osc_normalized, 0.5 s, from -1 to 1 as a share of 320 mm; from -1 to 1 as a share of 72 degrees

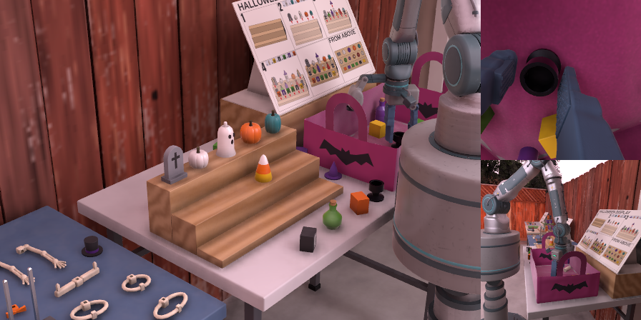R 357 -322 34, 0 0 -100, 76 64 0, 46. Base. Camera -425 1415 861, 54 -72 -43, -80 -60 -1

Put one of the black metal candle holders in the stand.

[-0.008, -0.009, -0.025, -0.001, -0.003, 0.000, -0.03, 0.000, 0.000, 0.000]
